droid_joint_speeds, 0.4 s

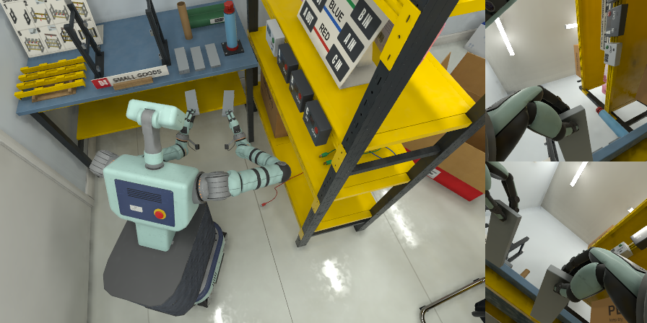R joints 66 66 -67 105 61 75 -43, 646 -141 727, 80 59 0, 2 -3 100, 8, tips 13 29 104, 19 50 105, 4 50 105. L joints 51 26 -49 118 69 66 -109, 578 11 778, 99 -15 3, 4 2 -100, 8, tips 13 -28 104, 17 -50 105, 3 -48 105. Torso joints 8. Base. Camera -227 -479 1829, 48 16 -86, 23 -97 -5

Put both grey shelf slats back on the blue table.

[0.31, 0.21, 0.03, 0.10, 0.13, -0.13, 0.26, 1.00, 0.000, 0.000, 0.000, 0.000, 0.000, 0.000, 0.000, 0.000, 0.000, 0.23, -0.13, 0.15, 0.06, 0.32, -0.15, -0.35, 1.00, 0.000, 0.000, 0.000, 0.000, 0.000, 0.000, 0.000, 0.000, 0.000, -0.001, 0.000, 0.000, 0.000]
